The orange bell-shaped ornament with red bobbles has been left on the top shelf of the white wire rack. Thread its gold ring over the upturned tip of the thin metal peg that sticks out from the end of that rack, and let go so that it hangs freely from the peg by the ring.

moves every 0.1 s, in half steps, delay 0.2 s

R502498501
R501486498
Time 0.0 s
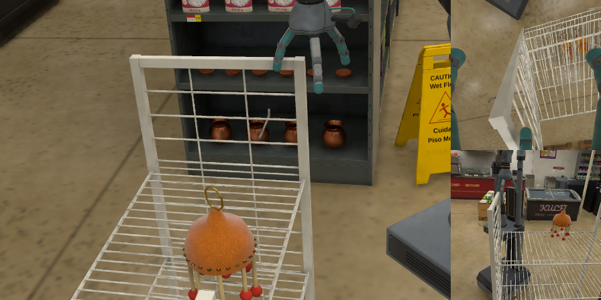C530 R531656595500600500414500448142t500418647i571541647m429541647e605621594

R501468496499502502500
R497450483498504503500
R492436468494506506500
R484434441489510509500
R477438418484514513500
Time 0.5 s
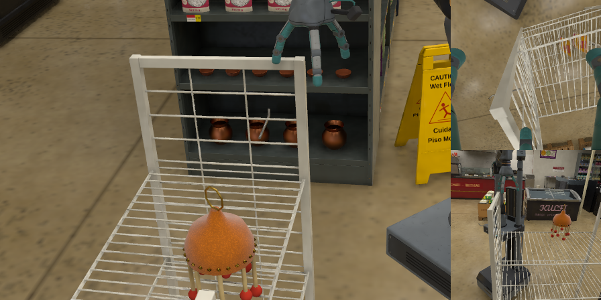C530 R530649592499600499413498450142t500418647i571541647m429541647e601621594

R472450400482518517500
R469462391480520520500
R465476386480522520500
R464486383477522521500
R464498380477524521500
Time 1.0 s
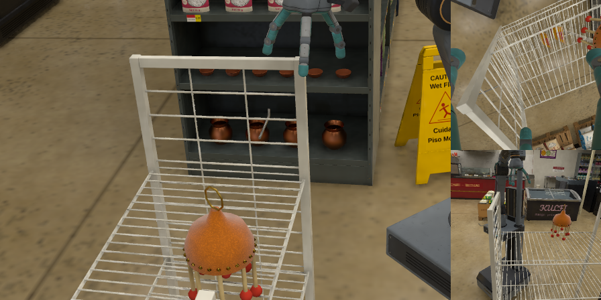C530 R523639571486598488409482463142t500418647i571541647m429541647e595623589

R463506382477524521500
R462516384477524521500
R461526385477522521500
R458540389477522521500
R457550395477522521500
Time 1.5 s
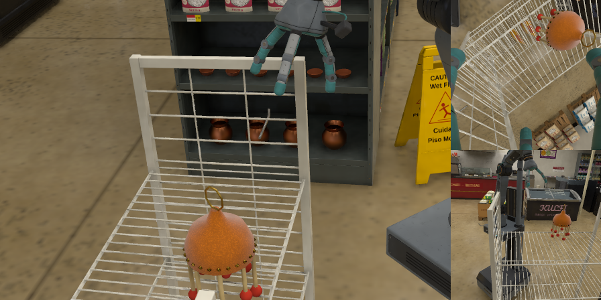C530 R514642545469592478408465483142t500418647i571541647m429541647e597623583

R458562400478520519500
R458570408479520517500
R457576416480518516500
R457580426484516513500
R459578442488512511500
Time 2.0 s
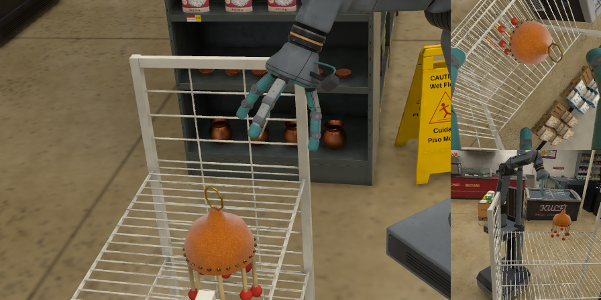C530 R503655523454584471412452503142t500418647i571541647m429541647e599623579

R464572457490508508500
R471560471493506507500
R477548485
R486532493
R494516498
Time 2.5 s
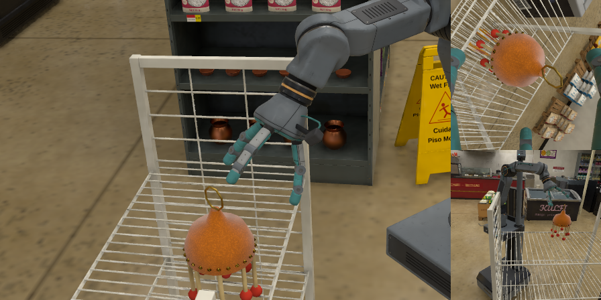C530 R495670513447579470415448512142t500418647i571541647m429541647e595625575

hold
hold
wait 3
R502496504
R503496507
hold
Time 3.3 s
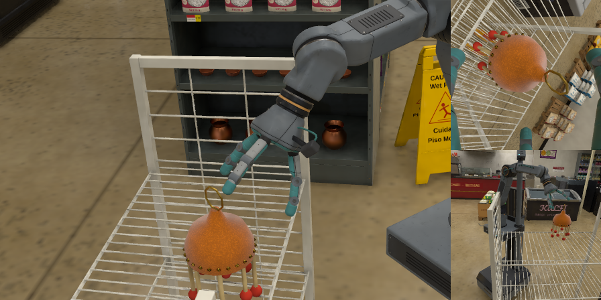C530 R494672513447579469416448512142t500418647i571541647m429541647e595626574

hold
hold
R502500501
R497514501
R491532499
R486550496
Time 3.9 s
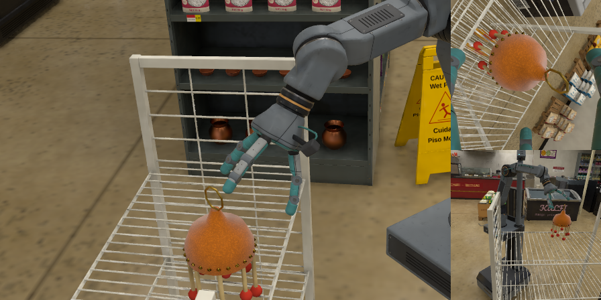C530 R495672513447579469416448512142t500418647i571541647m429541647e595625574

R482562495
R478570493
R474572492
R471570490
R468564491
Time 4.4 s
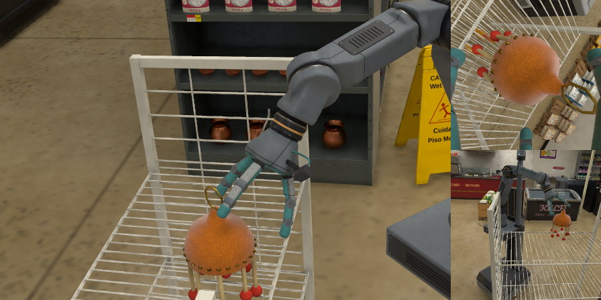C530 R491684511447579469416448512142t500418647i571541647m429541647e592627573

R469554489
R472542491
R478530493
R483522496
R491512499
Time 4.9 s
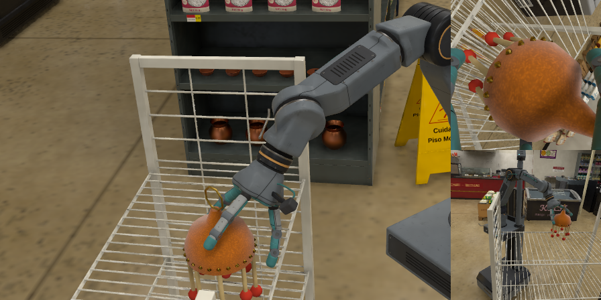C530 R483697509447579469416448512142t500418647i571541647m429541647e583632568

hold
hold
Rt500506500i495497500m505497500
Rt500512500i490494500m510494500
Rt500511500i490494500m510494500
Rt500509499i491495499m509495499
